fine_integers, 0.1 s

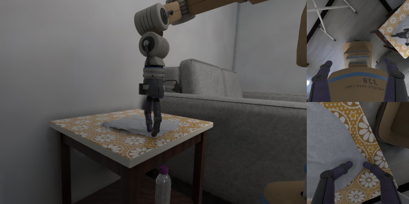R 344 -370 516, 0 0 -100, -22 98 0, 25, tips 0 -21 146, 0 20 146. L 284 -10 919, 0 0 -100, 0 -100 0, 126, tips 0 75 146, 0 -74 147. Camera 386 98 650, -9 -99 -11, -100 9 3
34378,-36982,51592,3447,-31215,-33,2483,0,-2099,14588,0,2044,14645,28375,-958,91875,31415,-3,-52,12610,0,7457,14601,0,-7405,14655

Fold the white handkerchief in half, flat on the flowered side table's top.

34354,-37043,51457,3445,-31209,3,1811,0,-1599,14588,0,1543,14646,28401,-980,91869,31417,-2,-58,12610,0,7457,14601,0,-7405,14655
